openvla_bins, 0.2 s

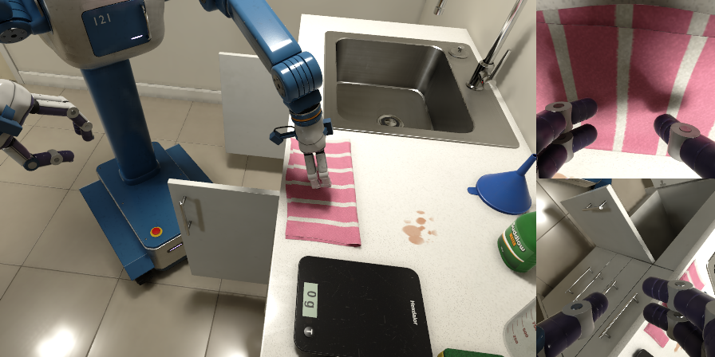R -306 -56 563, 38 24 89, 56 -83 -1, 27, tips 0 -22 145, 12 21 147, -12 21 147. L 117 -14 786, 29 70 65, 9 -70 71, 44, tips 0 31 145, 12 -30 147, -12 -30 146. Camera 1526, 4 -66 -75

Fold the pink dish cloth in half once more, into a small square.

128 128 128 128 128 128 54 128 128 128 128 128 128 128 128 128 128 133 134 128 128 128 89 128 128 128 128 128 128 128 128 128
